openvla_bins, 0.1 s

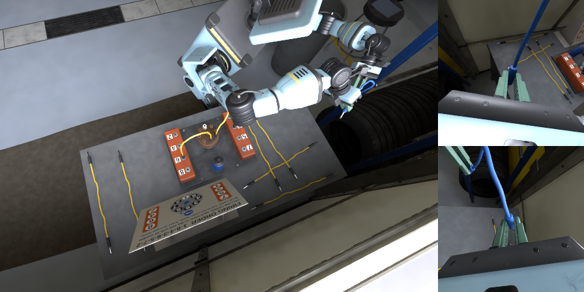R 492 -152 795, 61 39 69, 45 55 -70, 14. L 636 -254 966, -24 90 36, -97 -24 -4, 14. Base. Camera 1071, 6 -33 -94

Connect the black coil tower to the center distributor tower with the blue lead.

128 128 128 128 128 128 0 128 128 128 128 128 128 0 127 131 122
